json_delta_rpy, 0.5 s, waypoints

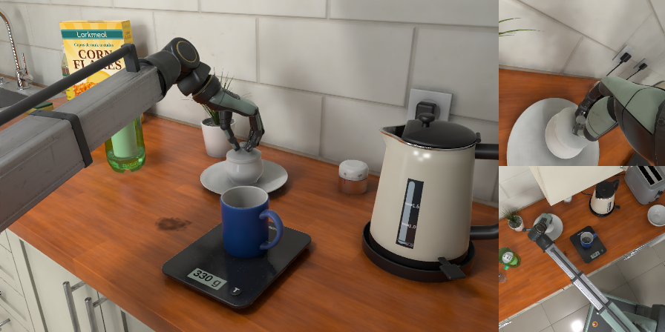R 738 -510 97, 1 -10 -99, 3 -99 10, 12, tips 15 31 125, 22 59 126, 4 58 126, -12 53 121. Camera -170 -433 450, 91 -9 -41, -11 -99 -2

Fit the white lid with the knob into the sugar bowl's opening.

{"arm": {"position": {"x": -0.1, "y": 0.3, "z": -1.2}, "rotation": {"roll": 0.1, "pitch": 0.0, "yaw": 0.0}, "grip": 0.33, "thumb": {"thumb_x": -0.1, "thumb_y": -9.8, "thumb_z": 0.0}, "index": {"index_x": -0.8, "index_y": 9.5, "index_z": 0.2}, "middle": {"middle_x": -0.1, "middle_y": 10.0, "middle_z": 0.0}, "ring": {"ring_x": 0.0, "ring_y": 13.1, "ring_z": -0.1}}}
